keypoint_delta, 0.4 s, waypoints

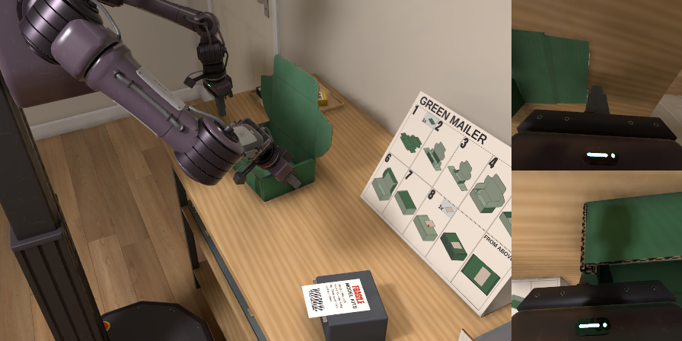R 48 835 1078, 49 83 27, -49 0 87, 9. L -157 813 1427, 5 100 6, -49 -3 87, 0. Base. Camera 860, -4 59 81, 100 6 0

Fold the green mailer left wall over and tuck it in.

R500512498499498509508498494 L505530500491501502495501494 B500500500
